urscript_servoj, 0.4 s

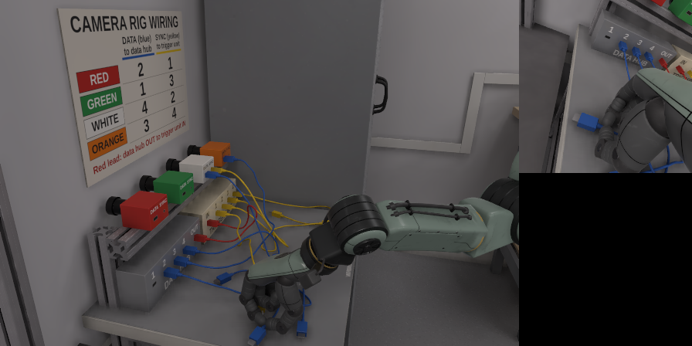R joints -57 24 80 -30 -79 64, 507 488 7, 3 13 -99, 100 -9 2, 0, tips 22 47 129, 25 64 131, 8 53 84, -14 49 74. Torso joints 631. Camera 196 963 512, 53 -77 -36, -83 -56 0
servoj([-0.9875, 0.4121, 1.3982, -0.5238, -1.3800, 1.1115])
rq_move(255)
set_thumb([0.022, 0.047, 0.129])
set_index([0.025, 0.064, 0.131])
set_middle([0.008, 0.053, 0.084])
set_ring([-0.014, 0.049, 0.074])
set_torso([0.631])

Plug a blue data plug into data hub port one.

servoj([-1.0393, 0.5495, 1.1488, -0.6566, -1.4842, 1.6055])
set_thumb([0.023, 0.053, 0.126])
set_index([0.026, 0.060, 0.129])
set_ring([-0.014, 0.049, 0.075])
